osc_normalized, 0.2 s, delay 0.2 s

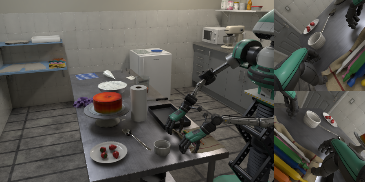R 588 -101 859, 10 1 -99, 98 19 10, 60, tips 15 9 125, 21 84 125, 4 84 125, -13 84 122, -27 87 109. L 611 101 859, 10 -2 -100, -96 27 -10, 60, tips 15 -10 125, 21 -84 125, 4 -85 125, -13 -85 121, -28 -87 109. Base. Camera 1228 1047 1594, -31 -89 -34, -94 33 -1

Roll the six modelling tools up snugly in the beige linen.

[-0.023, -0.019, 0.034, 0.025, -0.106, -0.014, -0.21, 0.005, -0.007, -0.001, 0.000, 0.000, 0.000, 0.000, 0.000, 0.000, 0.000, 0.000, 0.000, 0.000, 0.000, 0.000, -0.021, 0.013, 0.055, -0.012, -0.004, -0.035, -0.23, 0.001, 0.006, 0.002, 0.000, 0.000, 0.000, 0.000, 0.000, 0.000, 0.000, 0.000, 0.000, 0.000, 0.000, 0.000, 0.000, 0.000, 0.000]
